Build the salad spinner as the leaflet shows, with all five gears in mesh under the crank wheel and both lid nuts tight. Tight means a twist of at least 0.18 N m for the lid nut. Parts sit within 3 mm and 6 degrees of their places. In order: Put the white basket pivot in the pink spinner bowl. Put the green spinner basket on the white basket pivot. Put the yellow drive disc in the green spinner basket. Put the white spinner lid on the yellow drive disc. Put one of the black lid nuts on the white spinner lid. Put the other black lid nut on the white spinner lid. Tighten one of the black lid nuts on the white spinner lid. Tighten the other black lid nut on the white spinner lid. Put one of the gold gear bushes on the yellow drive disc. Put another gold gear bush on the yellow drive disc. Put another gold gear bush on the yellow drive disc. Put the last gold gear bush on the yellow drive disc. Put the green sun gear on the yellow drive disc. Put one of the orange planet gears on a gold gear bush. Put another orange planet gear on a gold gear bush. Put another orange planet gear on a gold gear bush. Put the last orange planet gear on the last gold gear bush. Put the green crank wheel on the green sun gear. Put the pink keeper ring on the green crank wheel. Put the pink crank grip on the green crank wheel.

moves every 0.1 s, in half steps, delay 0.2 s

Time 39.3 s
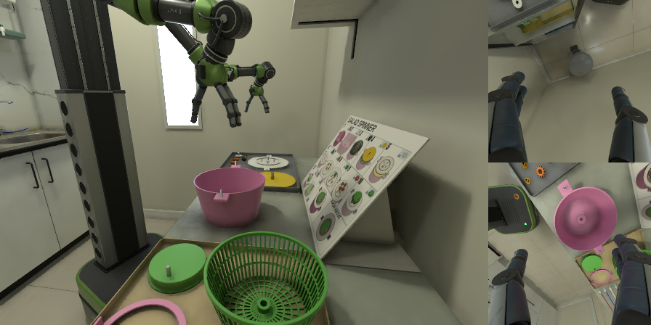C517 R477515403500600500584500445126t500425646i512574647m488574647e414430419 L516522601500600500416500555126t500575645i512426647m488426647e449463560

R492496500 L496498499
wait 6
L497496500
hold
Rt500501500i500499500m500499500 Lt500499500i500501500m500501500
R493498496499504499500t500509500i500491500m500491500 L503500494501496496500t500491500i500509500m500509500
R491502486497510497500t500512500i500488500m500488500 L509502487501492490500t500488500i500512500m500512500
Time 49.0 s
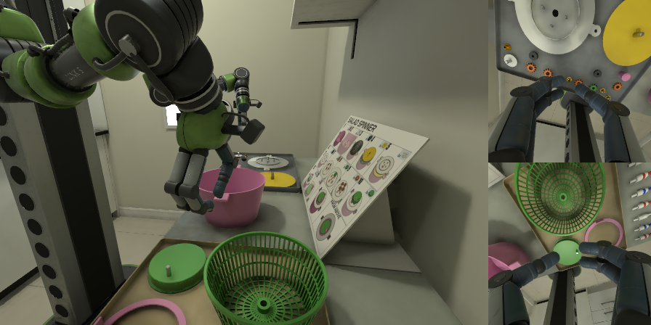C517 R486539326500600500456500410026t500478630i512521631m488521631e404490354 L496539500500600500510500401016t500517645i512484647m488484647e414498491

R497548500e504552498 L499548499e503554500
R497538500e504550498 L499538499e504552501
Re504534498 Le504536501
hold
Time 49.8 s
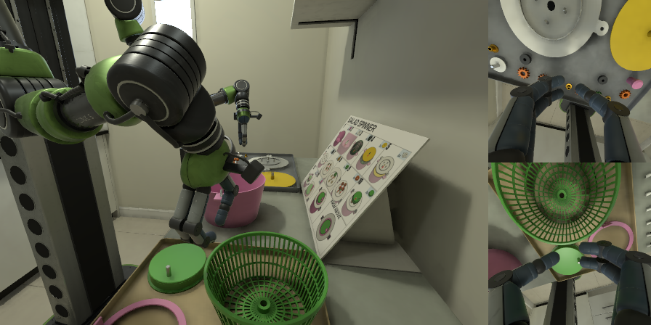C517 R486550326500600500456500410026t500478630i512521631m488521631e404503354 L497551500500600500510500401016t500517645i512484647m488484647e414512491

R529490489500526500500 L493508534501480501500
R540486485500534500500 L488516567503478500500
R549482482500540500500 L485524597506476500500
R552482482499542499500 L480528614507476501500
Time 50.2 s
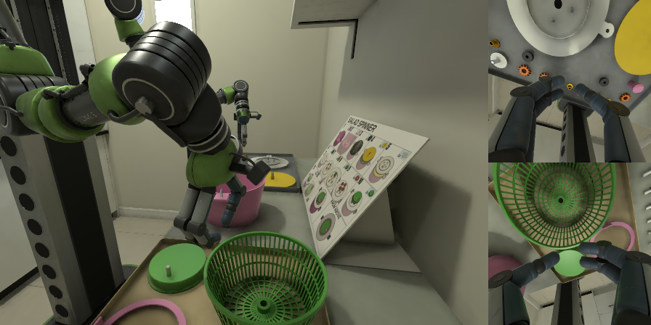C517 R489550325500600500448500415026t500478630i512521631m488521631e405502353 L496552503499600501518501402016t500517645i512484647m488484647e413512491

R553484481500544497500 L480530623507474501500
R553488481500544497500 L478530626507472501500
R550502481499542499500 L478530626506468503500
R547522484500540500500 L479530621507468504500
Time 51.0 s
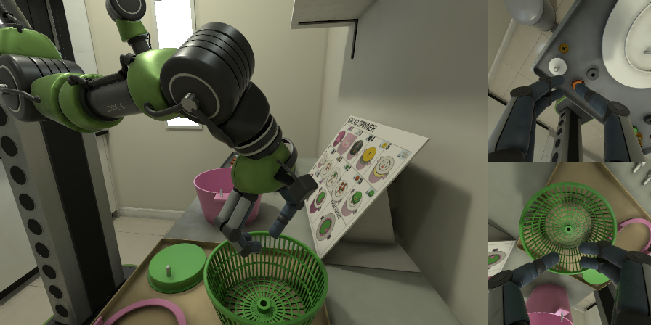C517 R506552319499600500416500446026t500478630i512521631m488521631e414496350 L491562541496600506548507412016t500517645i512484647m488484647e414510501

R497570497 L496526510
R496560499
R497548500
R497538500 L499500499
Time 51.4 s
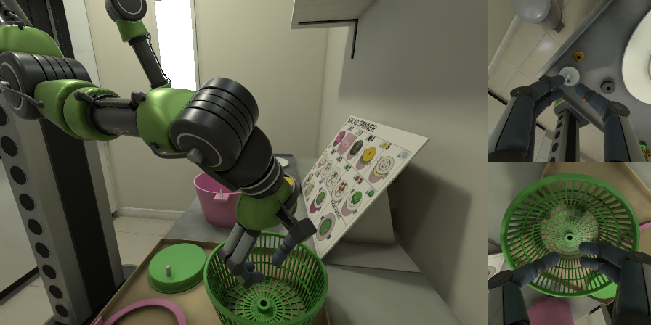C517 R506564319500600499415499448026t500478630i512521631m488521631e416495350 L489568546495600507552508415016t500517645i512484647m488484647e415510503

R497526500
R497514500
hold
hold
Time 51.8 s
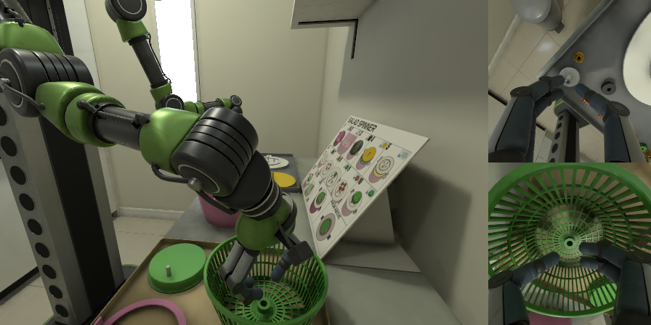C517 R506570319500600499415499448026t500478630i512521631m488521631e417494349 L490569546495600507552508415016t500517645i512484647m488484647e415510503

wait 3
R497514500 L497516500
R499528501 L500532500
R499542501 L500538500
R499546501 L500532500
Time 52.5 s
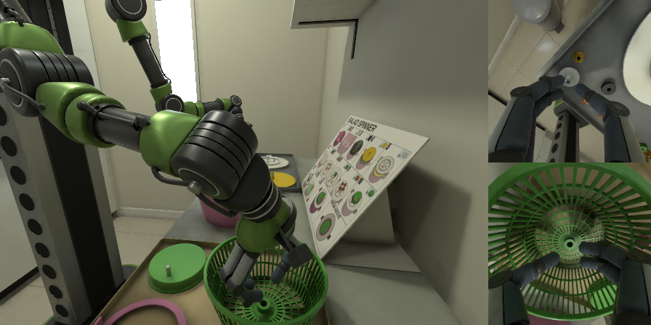C517 R506571319500600499415500448026t500478630i512521631m488521631e417494349 L490569546495600507552508415016t500517645i512484647m488484647e415510503

R497542500 L497520500
R497530500 L497510500
R497518500 L497504500
hold
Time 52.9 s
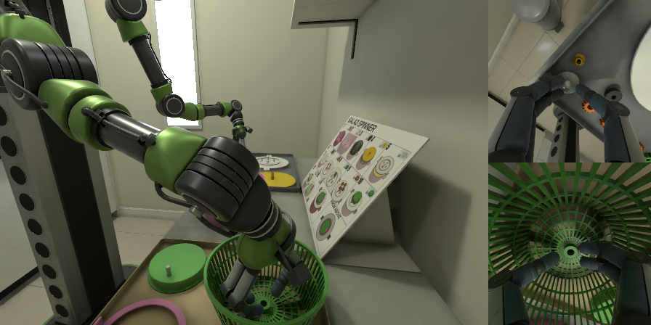C517 R507579319500600499415499448026t500478630i512521631m488521631e420491347 L490575546495600507552508415016t500517645i512484647m488484647e416510504

R497502500
hold
hold
Rt500504500i500496500m500496500 Lt500496500i500504500m500504500
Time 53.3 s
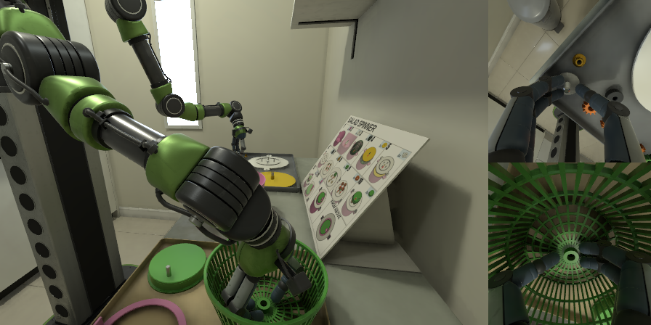C517 R507581319500600499415500448026t500478629i512521631m488521631e422489347 L490575546496600507552508415015t500517645i512484647m488484647e415510504

Ri500495500m500495500 Li500505500m500505500
Rt500504500i500495500m500495500 Lt500495500
Rt500504501i500495500m500495500 Lt500501500i500505500m500505500
Rt500504501i500495500m500499500 Lt500501500i500505500m500505500
Rt500504501i500495500 Li500505500m500505500
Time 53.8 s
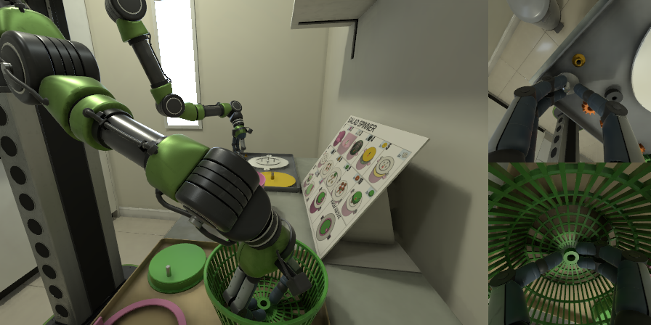C517 R507581319500600499415500448017t500482629i512516631m488517631e422489347 L490575546496600507552508415009t500515646i512488647m488488647e416510504

Rt500499500i500495500m500501499 Li500500499m500505500
Rt500501499i500499499m500498499 Lt500497499i500502499m500501499
Rt500503498i500498498m500496498 Lt500494498i500504498m500502498
Rt500506498i500498498m500494498 Lt500491496i500507497m500504497
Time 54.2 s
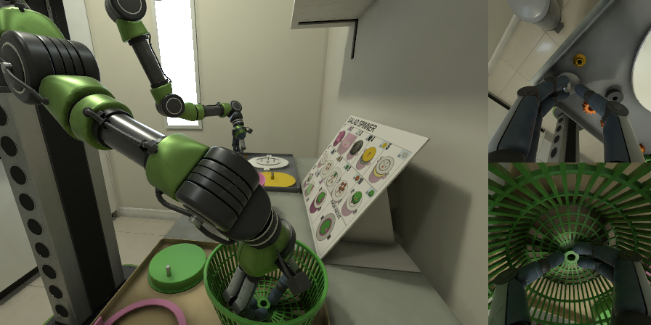C517 R507581319500600499415500448014t500484629i512512631m488517631e422489347 L490575546496600507552508415007t500516646i512490647m488494647e415510504

Rt500506497i500497498
Rt500505498 L497496500t500492497i500506498
L497478500
R494498500 L497456497
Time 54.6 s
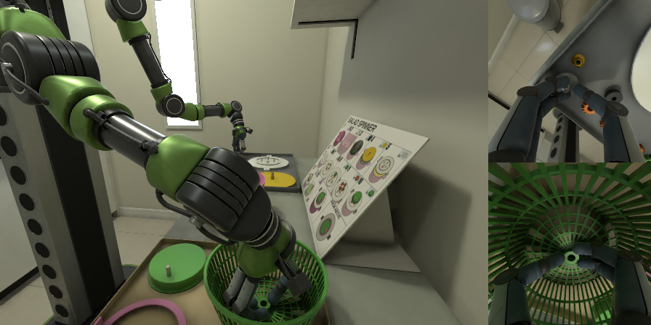C517 R507581319500600499415500448012t500485629i512512630m488516631e422489347 L490575546496600507552508415002t500514645i512493645m488496645e416510504

R494484500 L496434480
R494464500 L495424455t500496499m500502500
R497436500 L495432420500502500500t500500501i500500501m500500501
R499416499 L492448390i500501500
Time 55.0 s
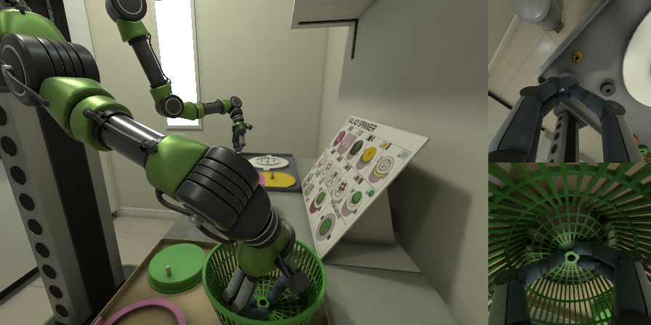C517 R506580319500600499415500448012t500485629i512512630m488516631e421490347 L490568544496600507552508415000t500508643i512497644m488497644e415510503

R497398500 L492460369500502500500t500499500m500501500
R497386500 L494466362500502500500t500496499i500503499m500504499
R497384500 L492466360i500503499
R497394500 L492468360
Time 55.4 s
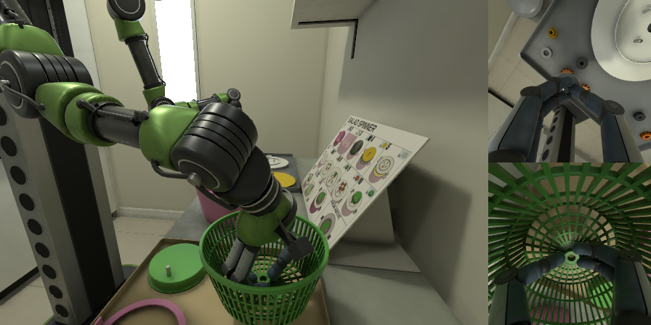C517 R507566319500600499415500448012t500485629i512512630m488516631e416495349 L489560526496600508551509415000t500508643i512497645m488497645e409513495

R497414500 L492468360497504500500t500496499i500504499
R497436500 L492468360m500504499
R499462501 L492468360t500496498
L492468360499502499500t500496498
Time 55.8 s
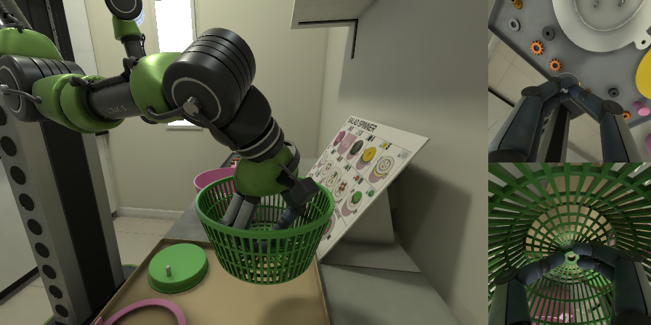C517 R506550319500600499415500448012t500485629i512512630m488516631e414496350 L488554503496600508550509414000t500507644i512498645m488498645e402514488

L492468360t500495498i500504499
L492468360499502499500
L492468360m500504498
L492468360497504500500
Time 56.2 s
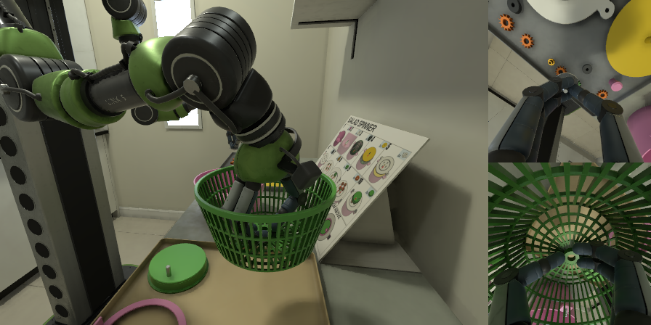C517 R506547319500600499415500448012t500485629i512512630m488516631e415496350 L487549480496600508549509413000t500507644i512499645m488498645e398515485

L492468360
L492468360
L493472359
L493478359500502500500
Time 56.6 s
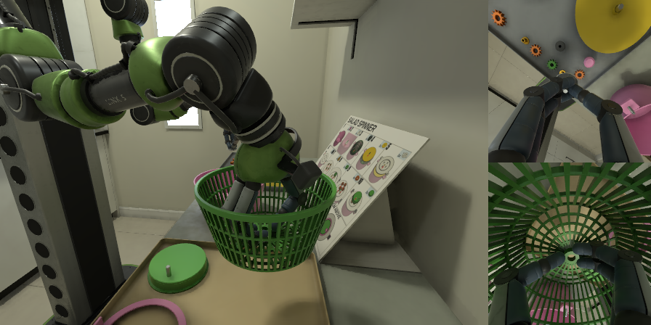C517 R506547319500600499415500448012t500485629i512512630m488516631e415496350 L486544456496600508548509413000t500506644i512499645m488499645e399515483

L493486359t500496499m500503499
L492492357497504500500t500495498m500504498
L492494357
L492496357
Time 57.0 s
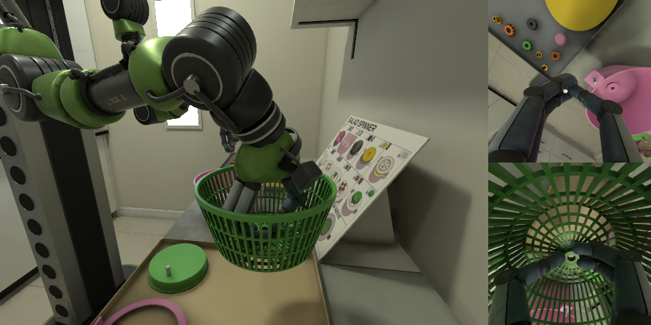C517 R507547319500600499415500448012t500485629i512512630m488516631e415496350 L486541433496600509547510412000t500506644i512499645m488499645e405514478

Rm500494497 L492498357499502499500
L492504363
L493524380499502499500
L494548405
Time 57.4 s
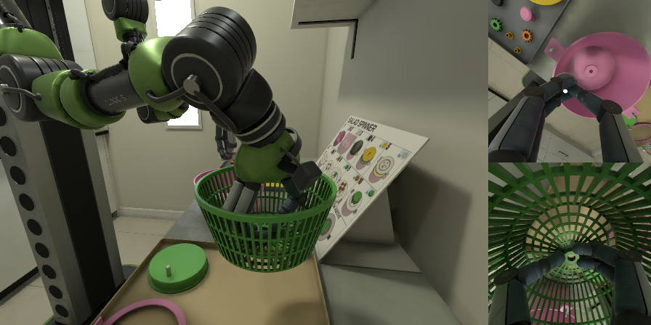C517 R506547319500600499415500448012t500485629i512512630m488516631e415496350 L485541409496600508546509411000t500506644i512499645m488499645e412512469

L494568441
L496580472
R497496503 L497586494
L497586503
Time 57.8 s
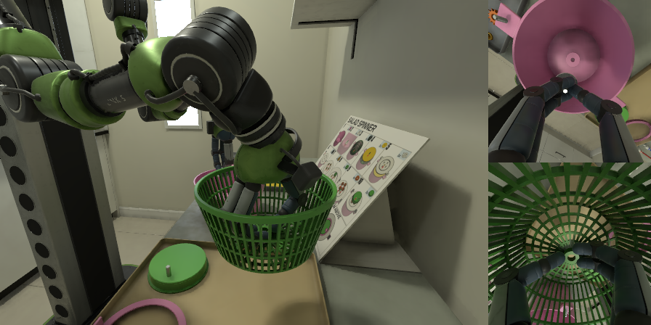C517 R506547319500600499415500448012t500485629i512512630m488516631e415496350 L484549393496600508545509411000t500506644i512499645m488499645e415509462

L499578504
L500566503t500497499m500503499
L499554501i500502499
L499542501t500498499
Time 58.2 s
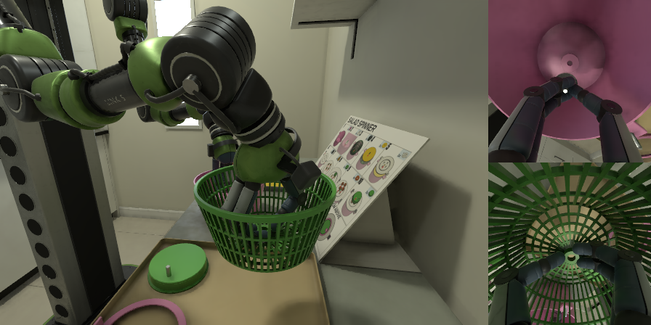C517 R506547319500600499415500448012t500485629i512512630m488516631e415496350 L484563393496600508545509411000t500506644i512499645m488499645e414510462

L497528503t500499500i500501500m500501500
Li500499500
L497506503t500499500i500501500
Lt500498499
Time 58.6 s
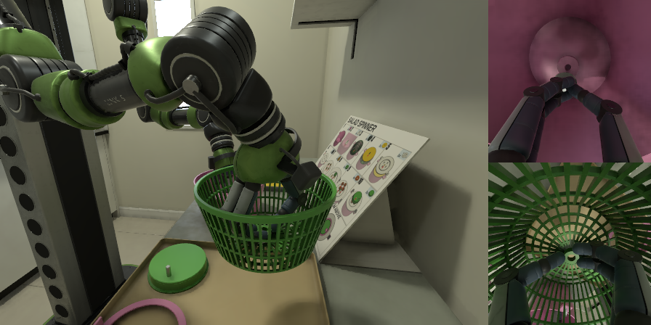C517 R506547319500600499415500448012t500485629i512512630m488516631e415496350 L484570393496600508545508411000t500507644i512499646m488499645e414510463

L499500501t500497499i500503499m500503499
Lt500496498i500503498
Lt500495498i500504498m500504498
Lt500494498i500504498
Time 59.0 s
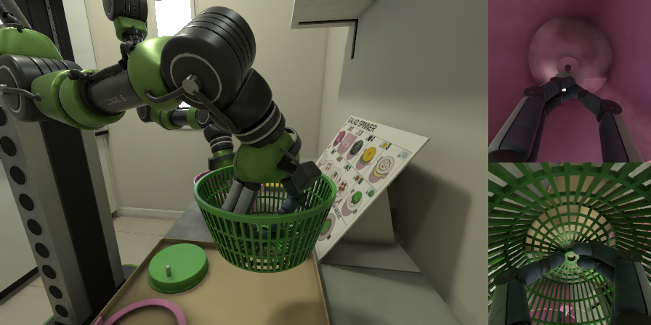C517 R506547319500600499415500448012t500485629i512512630m488516631e415496350 L484570393496600508545508411000t500506644i512499646m488499646e414510463

Lt500498499i500501499m500501499
hold
Rt500503499i500498499m500493496 L500500503t500498499i500502499m500502499
L505500507496500499500t500497499m500503499
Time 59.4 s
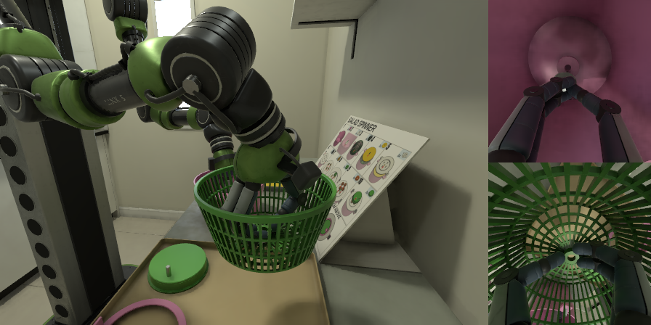C517 R506547319500600499415500448012t500485629i512512630m488516631e415496350 L484570393497600508545508411000t500506644i512499645m488498646e414510463

L509500508493500499500t500496499i500503499
L510500509493500499500t500495498i500504498m500504498
L510500509493500499500
L512500511493500499500
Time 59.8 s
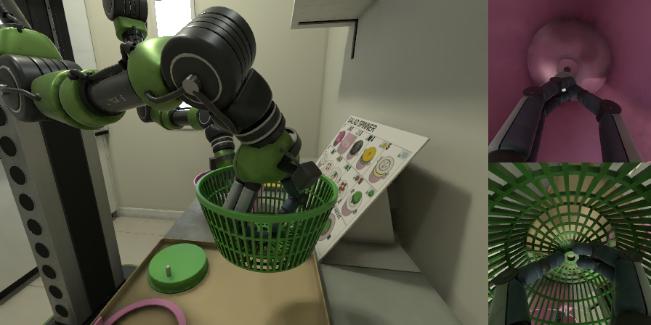C517 R506547319500600499415500448012t500485629i512512630m488516631e415496350 L485571393497600505545506411000t500505644i512498646m488498646e414510463

L512500511491500498500t500498499i500503499m500504499
L512502508491500498500
L510502509491500498500
L509504508t500499500i500501500m500501499
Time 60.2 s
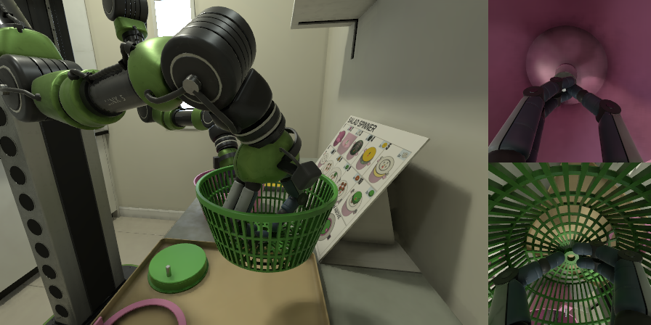C517 R506547319500600499415500448012t500485629i512512630m488516631e415496350 L487571394498600501545502411000t500505644i512499645m488498646e414510465

L506508505i500499500
L503510503t500499500
L500512503t500498499i500501499
L500512503t500498499i500502499m500502499
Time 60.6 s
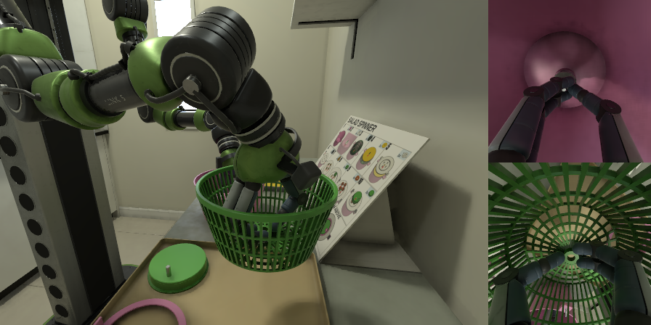C517 R506547319500600499415500448012t500485629i512512630m488516631e415496350 L489572395498600498545499411000t500506644i512498646m488498646e414510466

L497512503t500497499i500503499m500503499
L499508501t500496498i500504498m500504498
Lt500495498
Lt500495497i500504498m500504498
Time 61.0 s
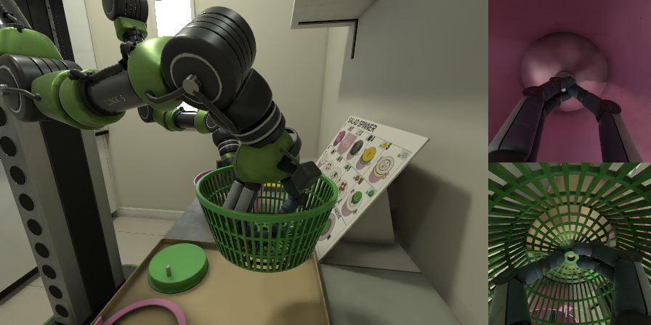C517 R506547319500600499415500448012t500485629i512512630m488516631e415496350 L489574395498600498545499411000t500506644i512498646m488498646e414510466

Lt500497499i500502499m500503499
Lt500499500i500501500m500501500
Lt500500501
Lt500499500
Lt500498499i500502499m500502499
Li500501499
L497500503499498499500t500503500i500495500m500496500
Lt500511501i500487501m500487501
L497500503500500500500t500515501i500482501m500487500
Li500483502m500484501
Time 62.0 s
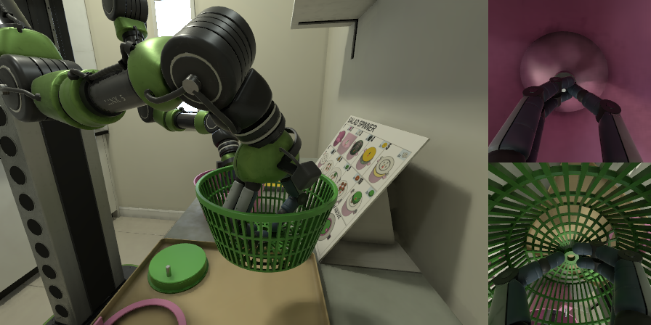C517 R506547319500600499415500448012t500485629i512512630m488516631e415496350 L489575395499600498545499411000t500506644i512498645m488498646e414510466

Li500486501m500485501
Li500489501m500486501
Li500497500m500495500
Li500501500m500501500
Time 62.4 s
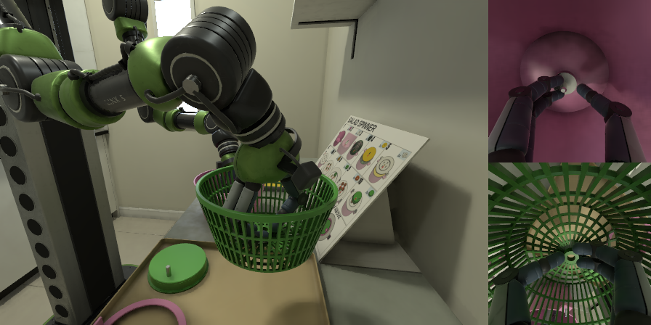C517 R506547319500600499415500448012t500485629i512512630m488516631e415496350 L489575395499600498545499411021t500520645i512481646m488483646e414510466

Li500503500
L499494501i500503500m500503500
L499482501
L499468501
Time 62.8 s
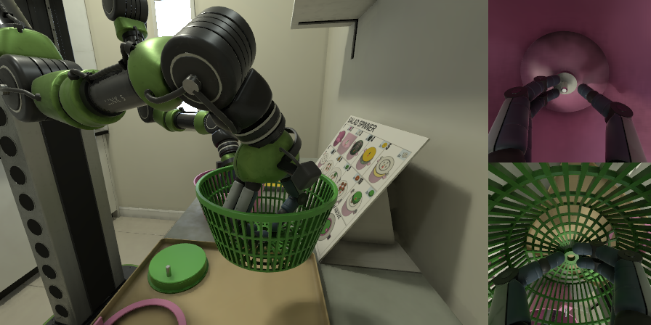C517 R506547319500600499415500448012t500485629i512512630m488516631e415496350 L489575395498600498545499411025t500521645i512478647m488478646e414510466

L499460501
L499460501
L499470501
hold
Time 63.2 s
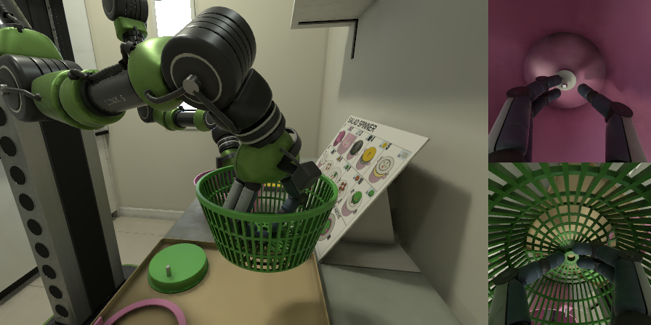C517 R506547319500600499415500448012t500485629i512512630m488516631e415496350 L489571395499600498545499411024t500521645i512480647m488480646e414511466

hold
hold
hold
hold
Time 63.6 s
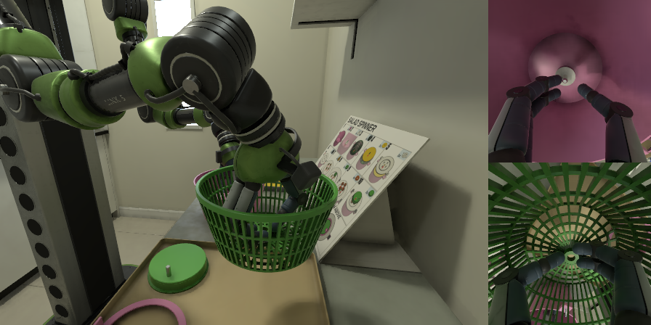C517 R506547319500600499415500448012t500485629i512512630m488516631e415496350 L489567395499600498545499411024t500521645i512480647m488480646e414511466

hold
L500498503
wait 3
L497476503t500499500i500501500
L497452503t500496499i500503499m500503499
L497420503t500498500i500501500m500501500
R497496506 L502398507t500501500
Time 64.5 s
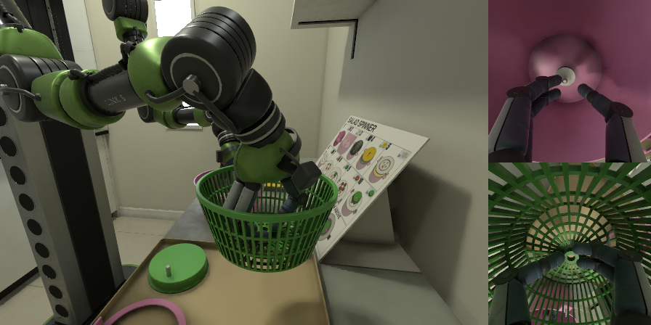C517 R506547319500600499415500448012t500485629i512512630m488516631e415496350 L489567395499600498545499411023t500521645i512480647m488480646e414510466

R493496526 L514390526t500502501
R487496550t500504498i500499500 L528400553
R479498586 L545432584501500501500
R474498614 L560464609503500500500
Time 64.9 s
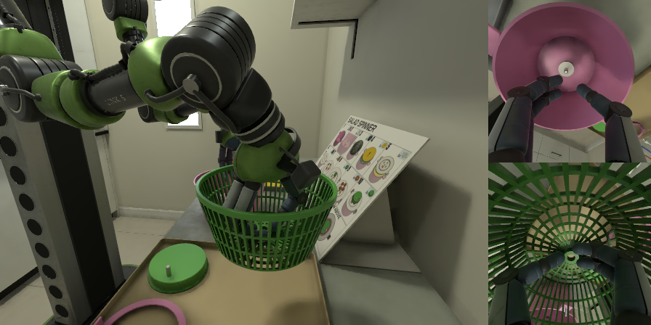C517 R506547320500600500415500448012t500485629i512512630m488516631e414496351 L490552396499600498545498411021t500520645i512481646m488481646e415510466

R468496633 L568486621504500501500
R467496640 L571496627
R466498645 L572502628
R466498645 L571510627503500500500
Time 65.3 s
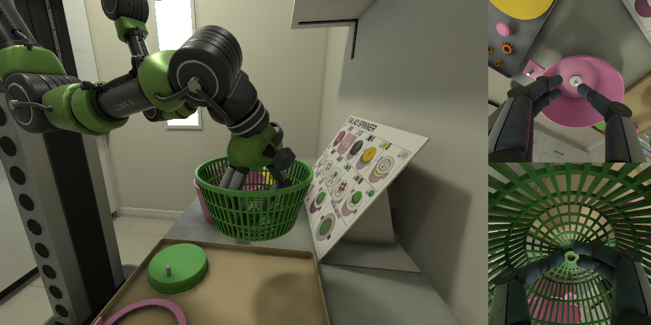C517 R503546336500600499415500448012t500485629i512513631m488516631e408503359 L499543412499600499545499411022t500521646i512481646m488481646e418510469

R466498645 L569528623504500498500
R466498645 L566546617506500500500
R466498645 L565560613
R464500643 L560570606
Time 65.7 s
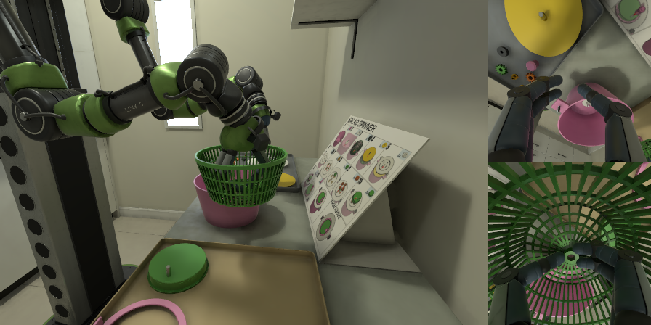C517 R497546360500600499415500448012t500485629i512513631m488516631e399508369 L511545433498600500545501411022t500521646i512481646m488481646e423509474

R465506639 L552576594504502498500
R466514632503500500500 L542576579
R474538603 L526568551
R481564569 L513552528
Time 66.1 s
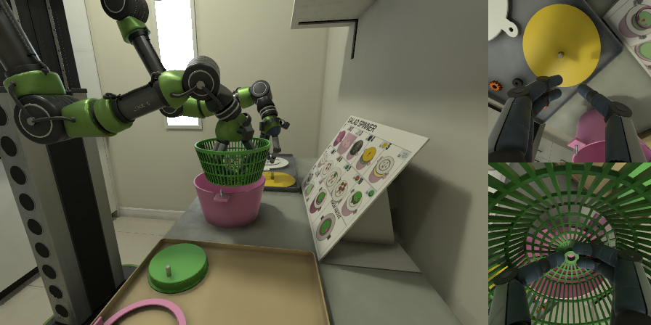C517 R492547383500600499415499448012t500485629i512513631m488516631e392511376 L522556451498600502545503411022t500521646i512481646m488481646e430507478

R489582536 L503534508
R494586513
R497578503 L499506499
R496568499
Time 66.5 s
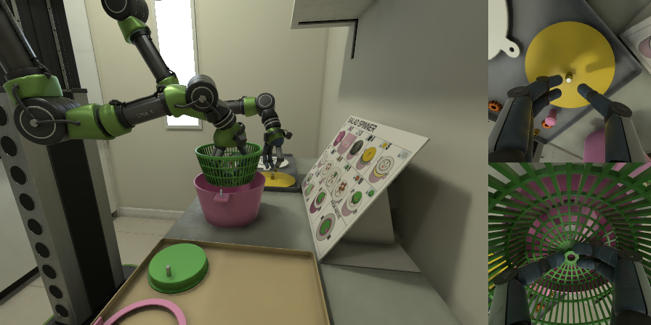C517 R489556398500600500415500448012t500485629i512513631m488516631e388512379 L525566457498600503544503410022t500521646i512481646m488481646e432505480

R497556500
R497544500
R499528499
R499514499
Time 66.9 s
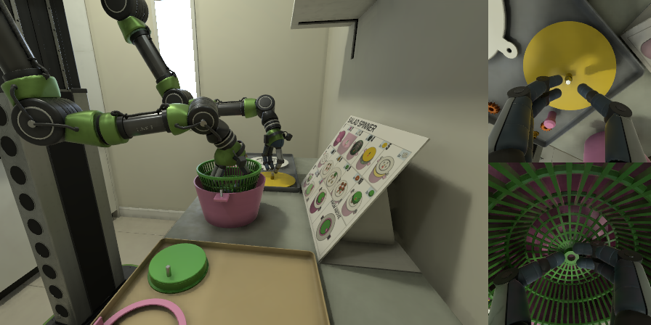C517 R489568398500600500415500448012t500485629i512513631m488516631e387512379 L525567457498600503544504410022t500521646i512481646m488481646e432505480

hold
hold
hold
hold
